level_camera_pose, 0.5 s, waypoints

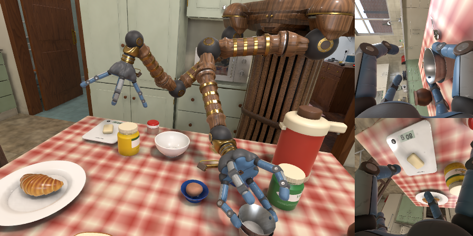R -277 314 898, -32 93 -20, 26 -12 -96, 91, tips 0 -55 179, 146 0 158, 0 55 179, -146 0 158. L 226 385 361, 18 14 -97, -71 70 -3, 111, tips 0 70 179, 61 0 178, 0 -61 178, -67 -2 179. Camera 493, 2 40 92, 100 -6 0
R431579474468593480526488404091t500500500i500500500m500500500r500500500 L557596340518514403429570497111t500500500i500500500m500500500r500500500

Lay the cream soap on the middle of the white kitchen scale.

L557596340518515403429570497115t500501500i503500500m500497500r498500500
